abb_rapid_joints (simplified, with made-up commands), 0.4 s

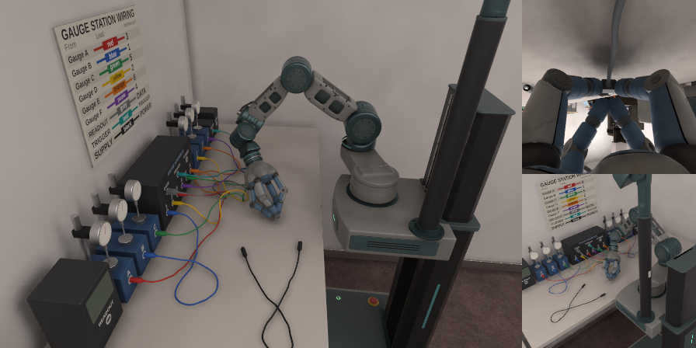R joints 77 -78 48 99 -64 48 -128, 355 71 899, -47 59 -65, -84 -8 54, 14, tips 0 -23 156, 22 0 155, 0 10 152, -11 0 152. Torso joints 594. Base. Camera 287 956 1566, 11 -85 -52, -99 -13 0
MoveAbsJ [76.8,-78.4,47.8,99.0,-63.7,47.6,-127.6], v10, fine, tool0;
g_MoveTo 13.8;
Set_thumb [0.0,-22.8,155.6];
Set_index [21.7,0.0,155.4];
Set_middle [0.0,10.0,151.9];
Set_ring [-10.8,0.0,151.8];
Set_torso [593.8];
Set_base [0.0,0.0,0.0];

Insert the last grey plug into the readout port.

MoveAbsJ [81.6,-83.1,39.6,107.5,-59.0,32.2,-117.2], v150, fine, tool0;
g_MoveTo 0.0;
Set_thumb [0.0,-15.8,152.8];
Set_index [8.8,0.0,149.2];
Set_middle [0.0,5.5,149.3];
Set_ring [-5.7,0.0,148.6];
